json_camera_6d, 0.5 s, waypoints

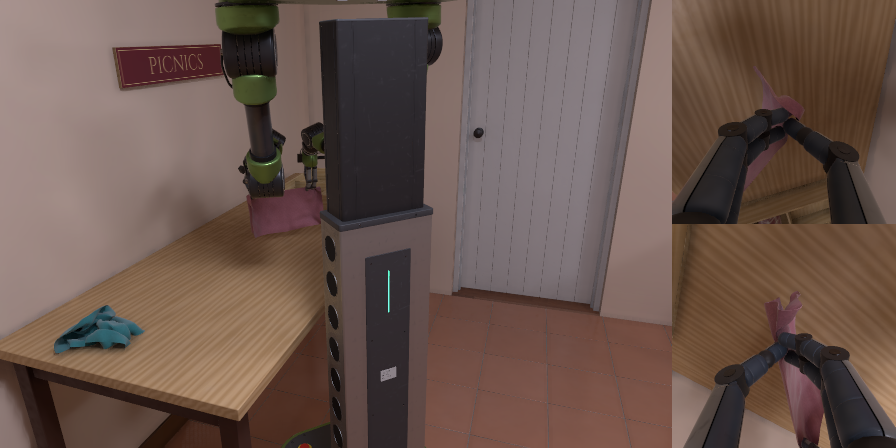R -102 -146 1946, -2 89 46, 31 44 -84, 0, tips 0 -5 145, 12 2 146, -12 6 147. L -303 -110 1863, -12 90 42, -80 -34 50, 0, tips 0 8 144, 12 -4 147, -12 -5 146. Base. Camera 726, -3 -94 -34
{"right": {"position": [-0.102, -0.146, 1.946], "rotation": [0.951, -0.123, 0.285, 0.310, 0.439, -0.843], "gripper": 0.000, "thumb": [0.000, -0.005, 0.145], "index": [0.012, 0.002, 0.146], "middle": [-0.012, 0.006, 0.147]}, "left": {"position": [-0.303, -0.110, 1.863], "rotation": [-0.590, 0.279, -0.757, -0.799, -0.336, 0.499], "gripper": 0.000, "thumb": [0.000, 0.008, 0.144], "index": [0.012, -0.004, 0.147], "middle": [-0.012, -0.005, 0.146]}, "base": [0.000, 0.000, 0.000]}

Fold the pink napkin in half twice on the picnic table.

{"right": {"position": [-0.102, -0.147, 1.946], "rotation": [0.949, -0.125, 0.290, 0.315, 0.443, -0.840], "gripper": 0.000, "thumb": [0.000, 0.005, 0.141], "index": [0.012, -0.003, 0.143], "middle": [-0.012, -0.005, 0.142]}, "left": {"position": [-0.304, -0.110, 1.863], "rotation": [-0.601, 0.273, -0.751, -0.791, -0.338, 0.510], "gripper": 0.000, "thumb": [0.000, 0.000, 0.141], "index": [0.012, 0.004, 0.143], "middle": [-0.012, 0.004, 0.143]}, "base": [0.000, 0.000, 0.000]}
